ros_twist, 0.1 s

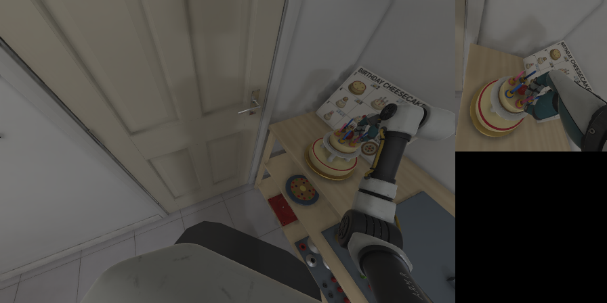R 633 -284 222, 9 1 -100, 98 18 9, 15, tips 15 32 124, 24 62 125, 6 63 125, -9 40 66, -21 40 59. Base. Camera 61 23 695, 55 22 -80, 37 -93 0

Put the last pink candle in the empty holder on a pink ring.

twist: {linear: {x: 0.003, y: -0.002, z: 0.102}, angular: {x: 0.00, y: 0.00, z: 0.00}}
gripper: {position: 0.016}
thumb: {thumb_x: 0.000, thumb_y: 0.000, thumb_z: 0.000}
index: {index_x: 0.000, index_y: 0.000, index_z: 0.000}
middle: {middle_x: 0.000, middle_y: 0.000, middle_z: 0.000}
ring: {ring_x: 0.000, ring_y: 0.000, ring_z: 0.000}
little: {little_x: 0.000, little_y: 0.000, little_z: 0.000}
cmd_vel: {linear: {x: 0.000, y: 0.000}, angular: {z: 0.00}}
